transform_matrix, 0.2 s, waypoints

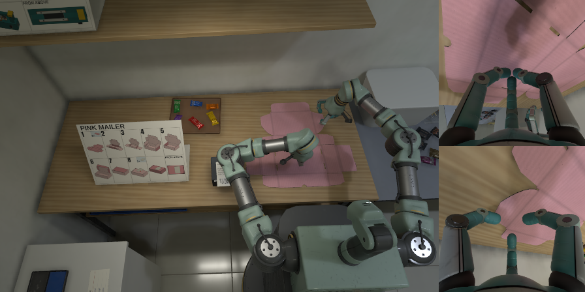R 687 -132 54, 14 19 -97, -3 98 19, 41, tips 0 -29 133, 24 14 133, -25 14 133. L 474 19 64, 24 -14 -96, 51 86 0, 6, tips 0 11 146, 10 -5 146, -9 -5 147. Base. Camera -113 335 1192, 50 2 -86, -2 -100 -4
right matrix: -0.990 -0.032 0.135 0.687 -0.005 0.981 0.193 -0.132 -0.139 0.191 -0.972 0.054; gripper: 0.041; thumb: 0.000 -0.029 0.133; index: 0.024 0.014 0.133; middle: -0.025 0.014 0.133
left matrix: -0.827 0.511 0.236 0.474 0.492 0.860 -0.138 0.019 -0.273 0.002 -0.962 0.064; gripper: 0.006; thumb: 0.000 0.011 0.146; index: 0.010 -0.005 0.146; middle: -0.009 -0.005 0.147
base: 0.000 0.000 0.000

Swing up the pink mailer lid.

right matrix: -0.990 -0.023 0.136 0.685 0.004 0.981 0.192 -0.135 -0.138 0.191 -0.972 0.024; index: 0.024 0.015 0.133; middle: -0.025 0.015 0.133
left matrix: -0.827 0.511 0.236 0.474 0.492 0.860 -0.138 0.017 -0.273 0.002 -0.962 0.033; gripper: 0.000; thumb: 0.000 0.006 0.146; index: 0.006 -0.003 0.146; middle: -0.005 -0.002 0.147
